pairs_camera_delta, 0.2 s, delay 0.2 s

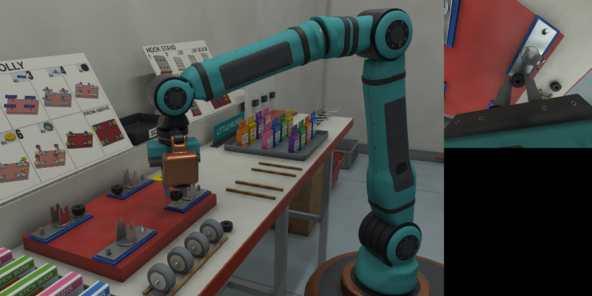R -105 100 936, 2 95 30, 97 -9 24, 28. Base. Camera 447, -2 -95 -30

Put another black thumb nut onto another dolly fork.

position x=+1 y=+11 z=+3 rotation rx=+0.0 ry=-0.2 rz=-0.1 grip=-13
